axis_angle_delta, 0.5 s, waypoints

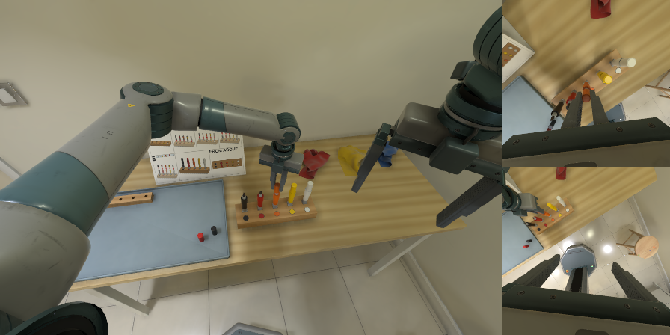R 394 -201 488, -1 0 -100, -34 -94 0, 128. L 618 11 181, 0 0 -100, -18 -98 0, 20. Base. Camera 134 13 816, 65 13 -75, 19 -98 0

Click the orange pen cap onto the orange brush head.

right position: 0.0 0.0 0.0; rotation: -0.99 -0.16 0.06 0.1
left position: -0.1 0.1 -2.5; gripper: 0.0
base: 0.0 0.0 0.0
